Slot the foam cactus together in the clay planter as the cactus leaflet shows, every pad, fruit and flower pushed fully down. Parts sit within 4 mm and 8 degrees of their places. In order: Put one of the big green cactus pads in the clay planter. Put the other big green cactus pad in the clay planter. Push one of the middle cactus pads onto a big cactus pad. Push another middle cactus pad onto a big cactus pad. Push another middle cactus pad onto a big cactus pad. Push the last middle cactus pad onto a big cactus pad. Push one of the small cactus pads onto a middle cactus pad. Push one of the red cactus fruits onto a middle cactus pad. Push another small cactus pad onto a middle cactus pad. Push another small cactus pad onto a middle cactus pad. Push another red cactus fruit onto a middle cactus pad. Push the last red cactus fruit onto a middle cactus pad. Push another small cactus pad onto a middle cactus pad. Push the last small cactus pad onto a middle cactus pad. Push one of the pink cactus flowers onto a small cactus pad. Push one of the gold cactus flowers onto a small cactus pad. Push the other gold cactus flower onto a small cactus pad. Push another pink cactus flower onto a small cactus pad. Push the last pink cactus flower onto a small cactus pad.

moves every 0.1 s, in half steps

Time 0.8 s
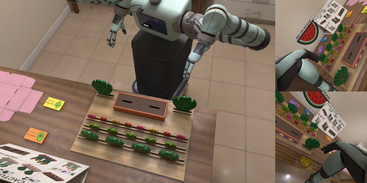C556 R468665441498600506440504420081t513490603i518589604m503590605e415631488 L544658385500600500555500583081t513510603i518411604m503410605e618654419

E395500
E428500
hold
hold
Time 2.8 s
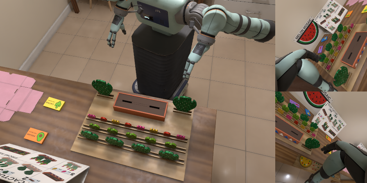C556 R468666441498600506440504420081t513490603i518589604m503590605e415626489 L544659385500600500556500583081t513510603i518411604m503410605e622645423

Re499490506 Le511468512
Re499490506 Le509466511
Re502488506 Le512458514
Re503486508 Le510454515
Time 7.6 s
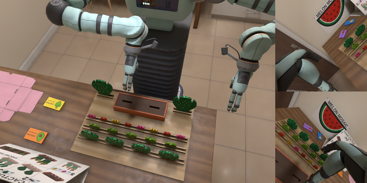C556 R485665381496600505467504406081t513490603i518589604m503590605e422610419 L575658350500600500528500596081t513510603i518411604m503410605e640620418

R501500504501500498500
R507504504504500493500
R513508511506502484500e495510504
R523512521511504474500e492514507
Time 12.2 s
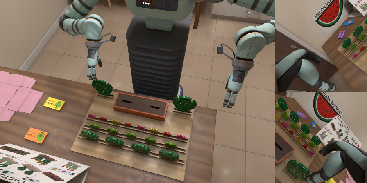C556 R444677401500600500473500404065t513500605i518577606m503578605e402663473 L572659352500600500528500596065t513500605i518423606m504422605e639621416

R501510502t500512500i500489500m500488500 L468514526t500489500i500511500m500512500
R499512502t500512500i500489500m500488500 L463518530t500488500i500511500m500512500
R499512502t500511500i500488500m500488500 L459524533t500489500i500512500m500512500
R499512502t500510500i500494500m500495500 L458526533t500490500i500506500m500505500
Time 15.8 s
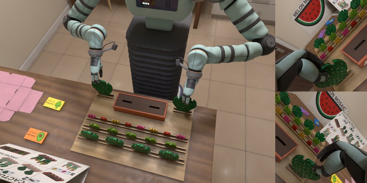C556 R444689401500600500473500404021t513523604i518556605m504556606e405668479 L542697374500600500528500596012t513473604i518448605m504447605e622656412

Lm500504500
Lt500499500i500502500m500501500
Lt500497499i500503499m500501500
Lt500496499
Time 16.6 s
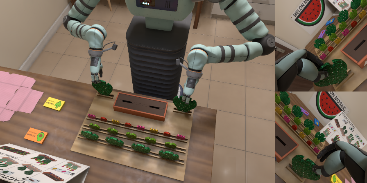C556 R444689401500600500473500404021t513523604i518556605m504556606e405668479 L542696374500600500528500596005t513469604i518452605m504451605e622655411

L479446500504500499500
L457442496508500498500
R499498502 L429452493513500496500
L405466490517500495500
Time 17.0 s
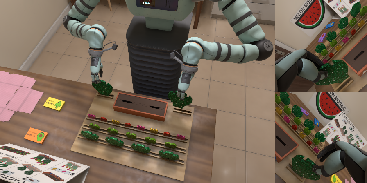C556 R444689402500600500473500404021t513523604i518556605m504556606e405668479 L533685373501600506527494596005t513469604i518453605m504451605e612654401

L399480490517500495500
L404490492515500496500
L419496494512500497500
L439500497506500500500
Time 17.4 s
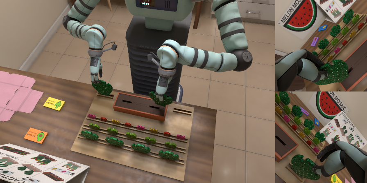C556 R444690402500600500473500404021t513523604i518556605m504556606e405668479 L512683371506598518527481594005t513469604i518453605m504451605e589653390

L460506499504500501500
L479510500
L494508500
hold
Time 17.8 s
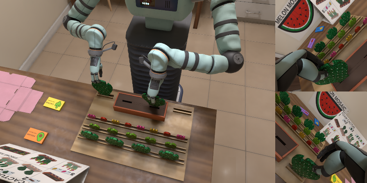C556 R444689402500600500473500404021t513523604i518556605m504556606e405668479 L506685370506598520527479594005t513469604i518453605m504451605e583654389

hold
L501496504
hold
R502498501
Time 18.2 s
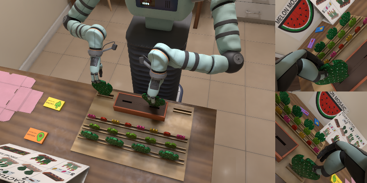C556 R444689402500600500473500404021t513523604i518556605m504556606e405668479 L506685371506598520527479594005t513469604i518453605m504451605e583654389

R502510501 L502500501499494498500t501497499m500502499
R501520504498500501500 L502502501498488494500
R501526504 L501504502498488494500
R501526502t500502500i500498500m500496499 L501506502498490494500
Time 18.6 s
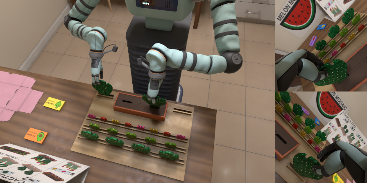C556 R444694402500600500473500404021t513523604i518556605m504556606e406669482 L506686371507598520520479596004t513469604i518453605m504451605e581653388

R501518502t500504500i500496500m500494499 L500506500499494496500
R502512501t500504500i500496500 L499506496
R502506501t500504500i500496500m500495500 L501504496
R502502501t500504500i500496500 L501502498
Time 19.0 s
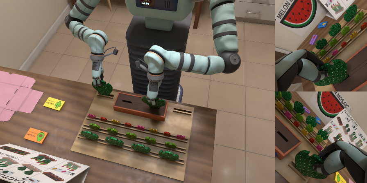C556 R444697402500600499473500404012t513527604i518552605m504550605e406669483 L506688370509598520517479596004t513469604i518453605m504451605e580654388

Ri500496500 L504500507492498502500
Rt500501500i500499500 L507498519487498504500
Rt500503499i500498499m500499499 L508498527483500505500
Ri500498499m500498499 L508498527481500506500
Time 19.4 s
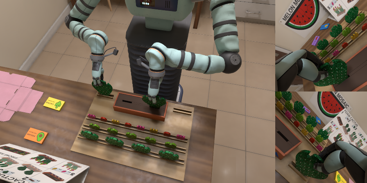C556 R444698402500600499473499404007t513529604i518549605m504548605e406670483 L506688372506599513516486598004t513469604i518453605m504452604e582656390

Rt500503499 L507498517488500503500
hold
Rm500499500
L501498502
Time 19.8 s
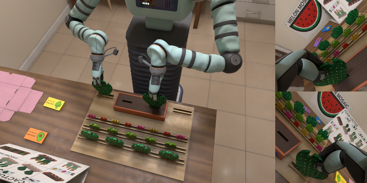C556 R444698402500600499473499404005t513530604i518548605m504547605e406670483 L507688374504600506517493598004t513469604i518453605m504452604e583657391

hold
L501492504
L502486501
L500490492509504502500i500501500
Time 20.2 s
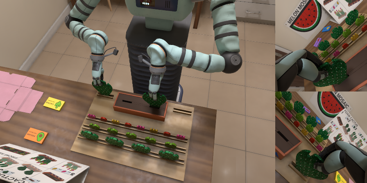C556 R444698402500600499473499404005t513530604i518548605m504547605e406670483 L507687374504600506517493598003t513469604i518454605m504452604e583656390

L497498484517508501500
L497502482519508501500
L500500485515506500500
L500498494508502500500
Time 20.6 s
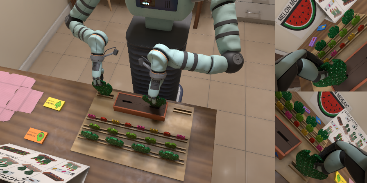C556 R444698402500600499473500404005t513530604i518548605m504547605e406670483 L506688371505598519522481596004t513469604i518453605m504452604e583654389

L502498499502500501500
hold
hold
hold
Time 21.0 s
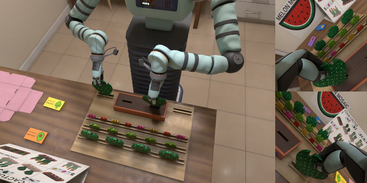C556 R444698402500600499473499404005t513530604i518548605m504547605e406670483 L506688371504598520522480595004t513469604i518453605m504452604e583654389

hold
L501496502499500502500
L501496502498502507500
L503496503498502507500
L505498503497500505500
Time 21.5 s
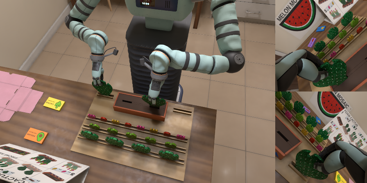C556 R444698402500600499473499404005t513530604i518548605m504547605e406670483 L506688371501598519524482595004t513469604i518453605m504452604e585655390

L501500498499500504500
L499504496
L499504496
L501502498498500501500
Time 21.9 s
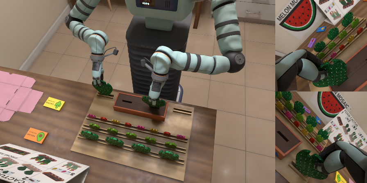C556 R444698402500600499473499404005t513530604i518548605m504547605e406670483 L506689370499598519524482595004t513469604i518453605m504452604e585656391

L504500507492500502500
Rm500498500 L505498517487500504500
L507496525483500505500
L508498527483500505500
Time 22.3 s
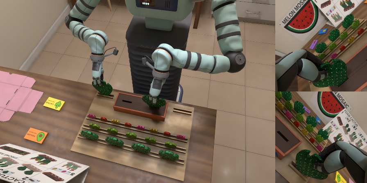C556 R444698402500600499473499404005t513530604i518548605m503547605e406670483 L507689372497599510525492597004t513469604i518453605m504452604e588658393

Rm500499499 L505498517488500503500
hold
hold
hold
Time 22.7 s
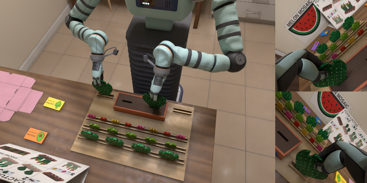C556 R444698402500600499473499404005t513530604i518548605m503547605e406670483 L507689374495600504525497597004t513469604i518453605m504452604e589660394

hold
R501490502 L504504507494500502500
R501482502 L506510513490500503500i499503499m500500501
R502476501 L504512513490500503500
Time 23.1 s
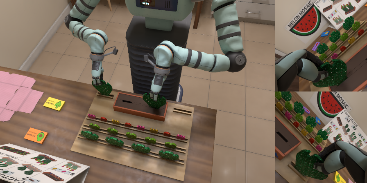C556 R444696402500600499473499404005t513530604i518548605m503547605e406669483 L508691375494600501525501597004t513469604i518453605m504451605e590661395

R502474501 L503512512492500502500
R502470499502502499500 L504508505
R505468496 L502506501t500498499i500502499m500501499
R514468492504500501500 L501500502t500499500i500501500
